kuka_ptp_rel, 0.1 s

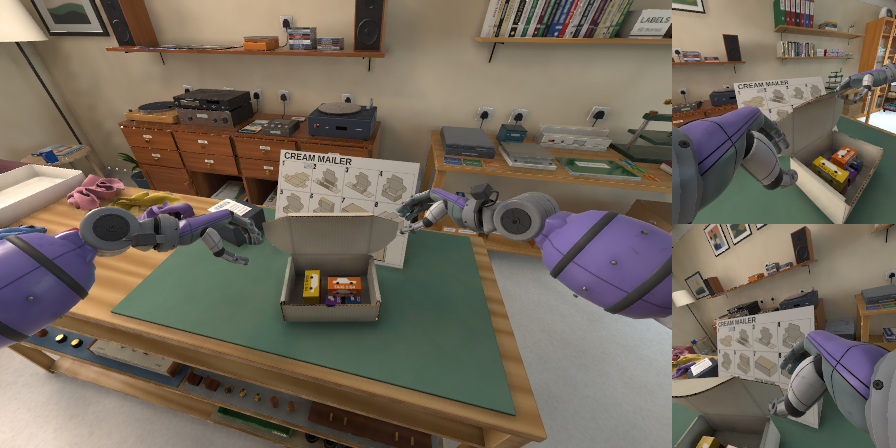R joints 74 55 -57 95 77 -31 53, 606 -152 1032, 13 76 -63, 99 -12 7, 49, tips 15 15 124, 21 78 126, 4 79 126, -12 80 121. L joints 61 59 -43 96 105 -40 -6, 538 181 1005, 0 -61 -79, -89 36 -28, 34, tips 15 -22 124, 21 -71 125, 4 -71 125, -13 -71 121. Torso joints 472. Base. Head 0 38. Camera 153 0 1373, 79 0 -62, 0 -100 0

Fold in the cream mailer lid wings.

R: PTP_REL {A1 0.20, A2 -0.10, A3 -0.04, A4 -0.29, A5 0.70, A6 -0.41, A7 -0.28}
L: PTP_REL {A1 -0.11, A2 2.00, A3 -0.67, A4 1.74, A5 -2.23, A6 2.61, A7 8.70}
